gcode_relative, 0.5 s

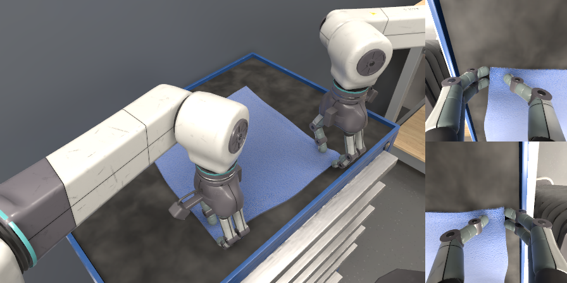R 391 -204 18, 1 0 -100, -100 8 -1, 26, tips 0 -22 145, 12 21 146, -12 21 146. L 416 83 18, 1 0 -100, 100 -9 1, 24, tips 0 21 145, 12 -20 146, -12 -20 146. Camera 153 296 554, 56 -45 -70, -66 -75 -5

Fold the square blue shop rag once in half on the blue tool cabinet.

T1 G91 G1 X0.1 Y0.4 Z-1.4 A0.0 B0.0 C0.0 S0.0
T1 M100 (thumb) 0.0 10.7 -2.9
T1 M100 (index) 0.0 -10.1 -1.9
T1 M100 (middle) 0.0 -10.2 -2.2
T2 G91 G1 X0.9 Y-0.4 Z0.0 A0.0 B0.0 C0.0 S0.0
T2 M100 (thumb) 0.0 -7.1 -1.7
T2 M100 (index) 0.0 6.8 -1.2
T2 M100 (middle) 0.0 6.6 -1.1
